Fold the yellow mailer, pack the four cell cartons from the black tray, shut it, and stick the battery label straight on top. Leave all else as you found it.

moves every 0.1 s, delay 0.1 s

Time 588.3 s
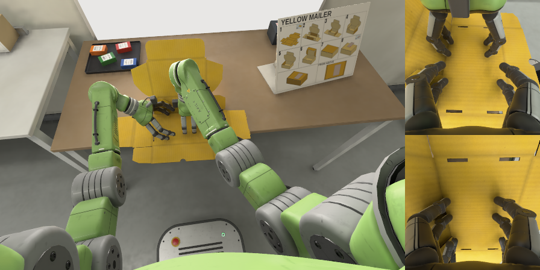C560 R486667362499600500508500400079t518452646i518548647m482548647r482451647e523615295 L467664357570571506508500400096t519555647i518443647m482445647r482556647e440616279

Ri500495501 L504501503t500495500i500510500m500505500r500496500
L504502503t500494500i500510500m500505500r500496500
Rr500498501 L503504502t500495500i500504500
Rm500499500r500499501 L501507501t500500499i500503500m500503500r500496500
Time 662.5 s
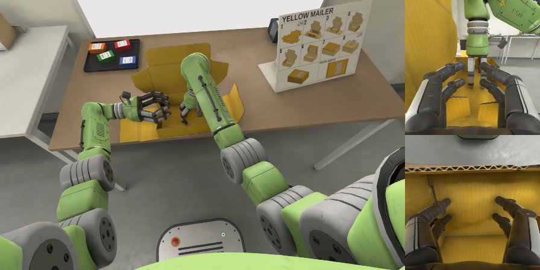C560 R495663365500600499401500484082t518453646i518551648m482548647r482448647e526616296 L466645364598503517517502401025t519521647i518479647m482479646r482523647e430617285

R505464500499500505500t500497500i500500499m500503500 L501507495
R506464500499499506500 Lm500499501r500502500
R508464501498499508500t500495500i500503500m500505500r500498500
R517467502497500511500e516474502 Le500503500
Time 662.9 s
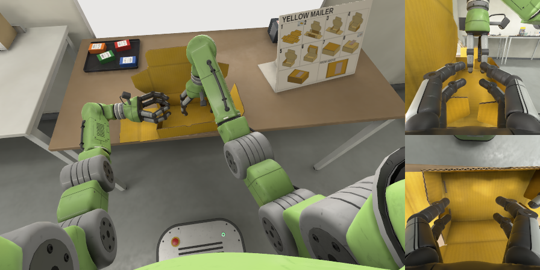C560 R496648365493600500402493483085t518450647i518551647m482550647r482448647e528609297 L466645364599502517517502401025t519521647i518479647m482480646r482521646e430617285

R525469504497500514500 Lm500499500
R529471503497500515500t500496500i500505500m500504500r500496500e525475501 Le500503500
R529471503497500515500t500498500i500503500m500502500r500498500
R528471503497500516500t500494500i500506500m500506500r500494500
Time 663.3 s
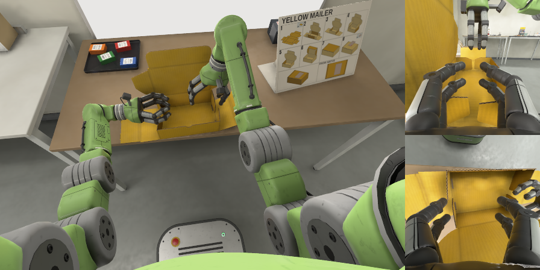C560 R505636367475597496405475484093t518445647i518554647m482555647r482445647e537600298 L466647364599502517517502401025t519521647i518479647m482479647r482521646e430619285

R529475504497500516500t500498500i500502500m500502500r500498500 Lm500499500
R533487505496500517500t500493500i500507500m500507500r500493500 Lr500503501
R537500506496500518500t500498500i500502500m500502500r500498500
R539507507497500518500t500494500i500507500m500507500r500493500
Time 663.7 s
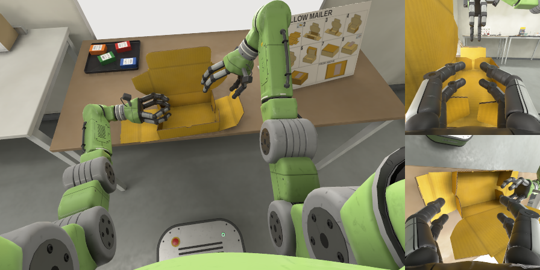C560 R519627369450586491415449486107t518438647i518561647m482561647r482439647e550593300 L466647364599502517517502401025t519521647i518479647m482479647r482521647e430620285

R536510507497500518500t500498499i500502499m500502499r500498499 Lm500499500
R523518503497500514500t500493499i500507499m500507499r500493499e520500508 Le500503501
R511527500498500511500t500498500i500502500m500502500r500498500
R505531499499500509500t500494500i500507500m500507500r500493500 Lr500503500
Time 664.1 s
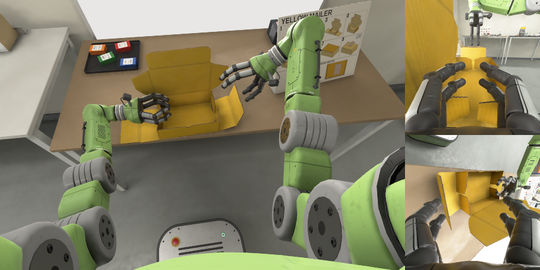C560 R530632371431571487430430488118t518433646i518567646m482566647r482434647e558594303 L465647364599503517517502401025t519521647i518479647m482479647r482521647e430620285

R502531499499500508500t500494500i500506500m500507500r500493500
R497528499499500505500
R491524499500501503500i500502500 Lr500503500
R487522498500501502500
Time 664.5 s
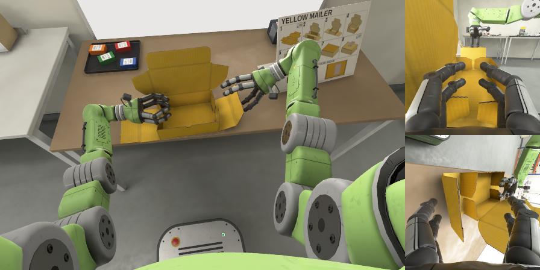C560 R531643370424564486437423489126t518427646i518573646m482574646r482426646e560599304 L466647364599503517517502401025t519521647i518479647m482479647r482521647e430620285

R487520497500501502500 Lm500498500
R492512498 Lr500504500
hold
hold
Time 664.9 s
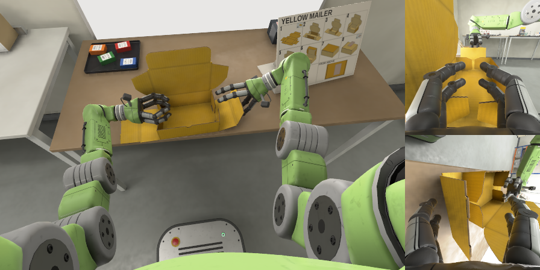C560 R527651370422561487439421490126t518426646i518574646m482574646r482426646e559605303 L466647364599502517517502401025t519521647i518479647m482479646r482520647e430620285

hold
Lm500499501
hold
Lr500505501
R498499500
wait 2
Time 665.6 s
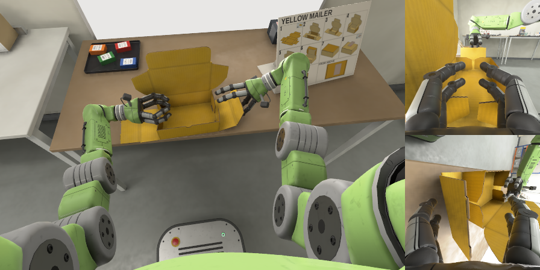C560 R526651370422562487439421490126t518426646i518574646m482574646r482426646e559605303 L466647364599503517517502401025t519521647i518479647m482478647r482521647e430620285

R499500499
R492502498 Lm500500499r500504500
R485503498500499500500
R483501497
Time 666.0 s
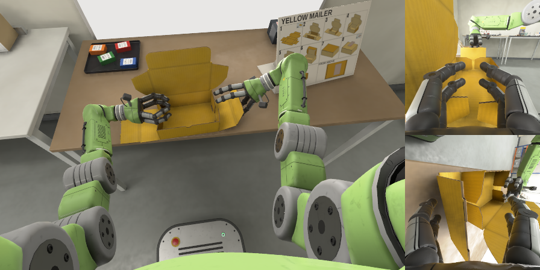C560 R523652370422561486439421490126t518426646i518574646m482574646r482426646e557606303 L466647364599503517517502401025t519521647i518479647m482479646r482521647e430620285

R486498497
R489495497
R491491498
R491490498
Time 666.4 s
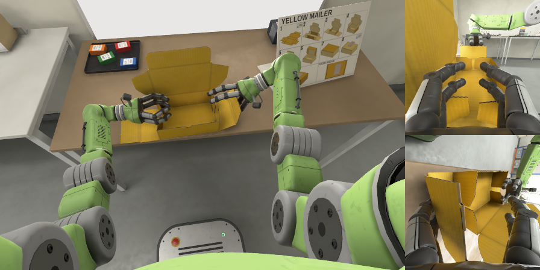C560 R518650369423562486439421490126t518426646i518574646m482574646r482425646e555606301 L466647364599503517517502401025t519521647i518479647m482479646r482522647e430620285

R490490498
R491491498
R492493498500500501500r500501500 Lm500499501
R493494498
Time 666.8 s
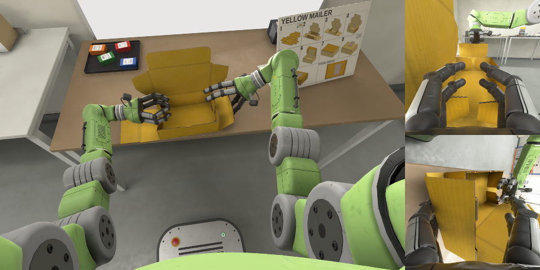C560 R515647368423562486439421490126t518426646i518574646m482574646r482425646e554605300 L466647364599503517517502401025t519521647i518479647m482479646r482522647e430620285

R493494498500500502500r500502501
Lm500499500r500503500
hold
Rt501501501
